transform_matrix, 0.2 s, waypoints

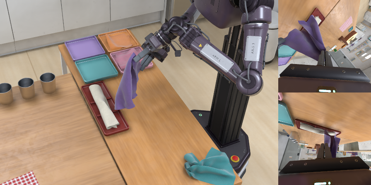R 415 -26 164, 76 24 -60, -40 90 -15, 2. L 482 66 297, 78 -10 -62, 54 61 58, 2. Base. Camera 1067 1300 1339, -33 -67 -67, -91 42 3
right matrix: -0.502 -0.404 0.765 0.415 -0.359 0.902 0.240 -0.026 -0.787 -0.154 -0.598 0.164; gripper: 0.002
left matrix: -0.319 0.539 0.780 0.482 0.787 0.609 -0.100 0.066 -0.528 0.582 -0.618 0.297; gripper: 0.002
base: 0.000 0.000 0.000

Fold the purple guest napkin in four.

right matrix: -0.498 -0.462 0.733 0.413 -0.443 0.863 0.243 -0.037 -0.745 -0.204 -0.635 0.169; gripper: 0.000
left matrix: -0.233 0.599 0.766 0.477 0.847 0.513 -0.143 0.071 -0.478 0.615 -0.626 0.296; gripper: 0.003
base: 0.001 0.000 0.000
